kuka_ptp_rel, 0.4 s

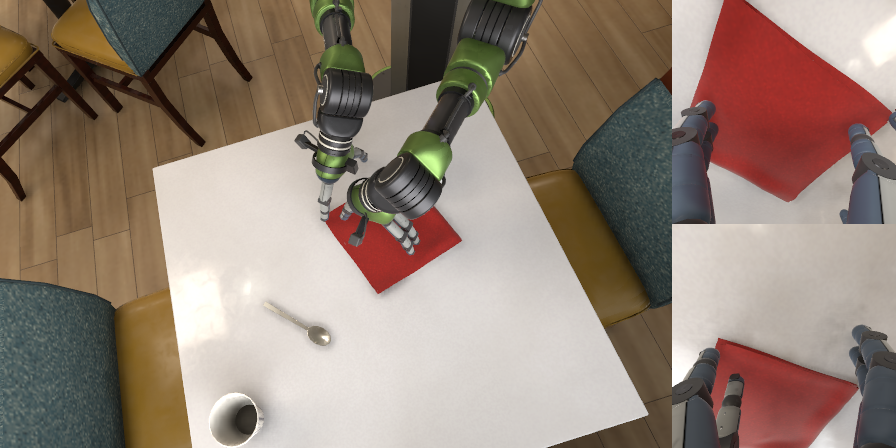R joints -35 17 83 -22 -71 -142, 533 61 33, -7 0 -100, -100 1 7, 126, tips 0 -75 146, 12 74 147, -12 74 147. L joints 1 20 79 36 -97 95, 590 172 37, 0 7 -100, 0 -100 -7, 126, tips 0 75 146, 12 -74 147, -12 -74 147. Torso joints 607. Camera 886 342 879, -29 -27 -92, -48 87 -10

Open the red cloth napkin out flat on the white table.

R: PTP_REL {A1 0.03, A2 0.10, A3 -2.59, A4 -0.34, A5 2.31, A6 0.97}
L: PTP_REL {A1 0.01, A2 0.13, A3 -2.13, A4 -0.11, A5 1.60, A6 -1.18}
